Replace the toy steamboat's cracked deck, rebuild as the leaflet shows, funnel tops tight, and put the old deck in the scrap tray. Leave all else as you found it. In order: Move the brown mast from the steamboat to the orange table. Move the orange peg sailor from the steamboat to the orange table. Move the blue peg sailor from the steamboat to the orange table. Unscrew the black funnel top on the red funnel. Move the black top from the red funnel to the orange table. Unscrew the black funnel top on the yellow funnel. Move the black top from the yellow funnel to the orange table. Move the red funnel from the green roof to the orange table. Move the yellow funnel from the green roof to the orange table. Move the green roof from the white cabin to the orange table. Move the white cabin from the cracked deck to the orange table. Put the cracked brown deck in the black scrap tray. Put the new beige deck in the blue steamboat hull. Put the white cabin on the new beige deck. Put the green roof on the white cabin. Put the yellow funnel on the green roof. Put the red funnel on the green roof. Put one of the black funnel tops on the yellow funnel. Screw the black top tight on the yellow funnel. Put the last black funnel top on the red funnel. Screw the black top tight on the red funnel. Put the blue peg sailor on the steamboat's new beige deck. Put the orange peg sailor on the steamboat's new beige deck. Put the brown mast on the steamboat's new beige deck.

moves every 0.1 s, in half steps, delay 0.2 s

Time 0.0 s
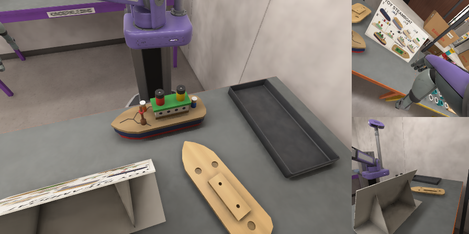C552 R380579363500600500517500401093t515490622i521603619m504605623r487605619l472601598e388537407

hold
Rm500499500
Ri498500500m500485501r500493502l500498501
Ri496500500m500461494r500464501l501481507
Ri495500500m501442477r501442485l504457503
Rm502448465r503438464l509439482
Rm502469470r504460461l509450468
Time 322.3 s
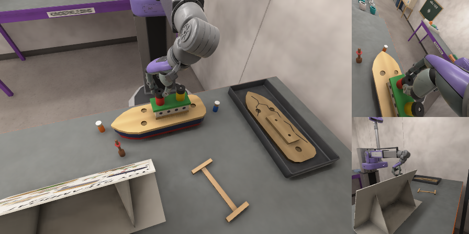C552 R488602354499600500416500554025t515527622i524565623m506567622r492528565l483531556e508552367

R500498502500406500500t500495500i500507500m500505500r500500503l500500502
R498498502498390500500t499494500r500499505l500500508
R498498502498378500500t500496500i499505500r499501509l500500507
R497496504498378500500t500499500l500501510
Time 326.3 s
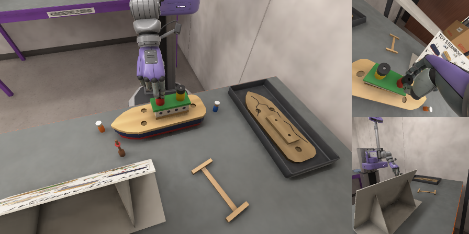C552 R488603354501600502492502400021t516529621i525566623m506565623r492528565l483531557e483552406

R498498500499620504500i498491498m500495498r500501498l501500500
R498500500499618504500
R498498500500620502500
R498498502500620502500
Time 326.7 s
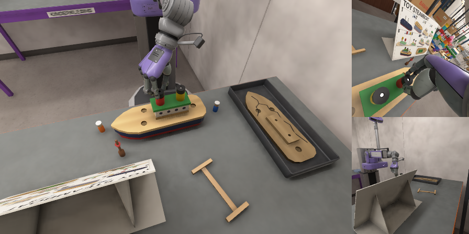C552 R488603354501600500422501437021t516528621i524566623m506564622r492529565l483531557e501552399

R498498502502620502500
R498498500504620503500
R498500500504618501500
R496498501502596500500t501507498i499496499m500498499
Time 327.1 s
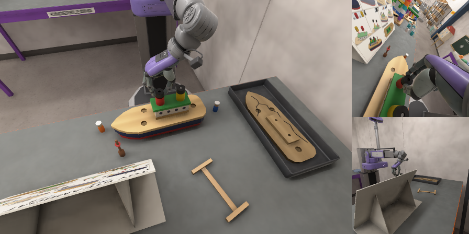C552 R488603354500600499401501514021t515528621i524565623m506564622r492529565l483531556e509552379

R496498501502556500500t501500500i501500500m500499500r500500501
Rt501500500i500501500m500501500r500500501
R498498502502496500500t501500500r500500499
R498498502502472500500t501500500i500502500m500501500r500500499
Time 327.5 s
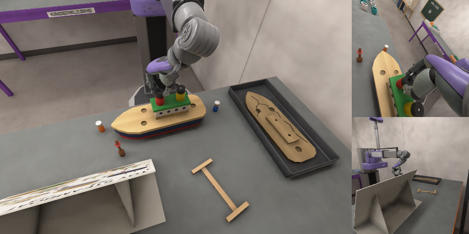C552 R488603354500600499417500555024t514526622i525566623m506564622r492529565l484531557e507552367

R498500502500446500500t501499500i500502500m500502500
R498500502500420500500t501495500i500506500m500506500r499500500l500500501
R498498502500398500500t501494500i500506500m500508500r500500504l499500506
R498498502500384500500t500496500r500499506l500499507
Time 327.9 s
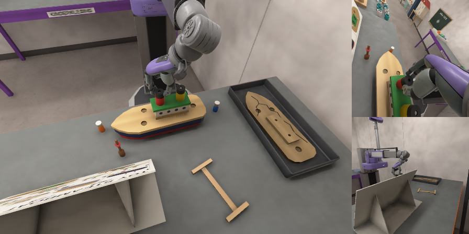C552 R488603354500600500403500525028t515525622i524568623m506567622r492529565l483531557e509552375

R499498504498378500500t500499500r499502508l499501509
R499498504498378500500r499502506l500501504
R499498504498378500500r499502505l500501503
R498498502498378500500l500501502
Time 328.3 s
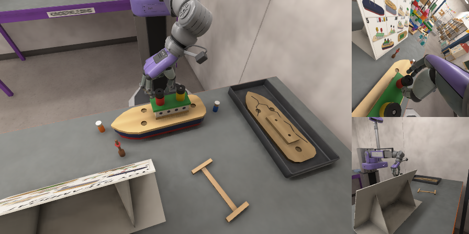C552 R488603354500600501415501447037t515521622i524573623m506574623r492530574l482531565e503552396

R498498502498380498500r500501503l500501505
R498496502498380498500l500501505
R498496502496380497500
R496496501496378497500
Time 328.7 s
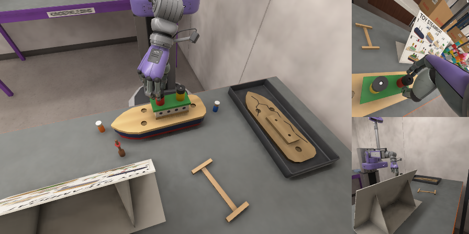C552 R488603354499600502482502402037t515521622i524573623m506574623r491531578l482532569e487552406

R496498499499380496500
R498498498501378496500
R498498498501378496500
R498496500501378496500
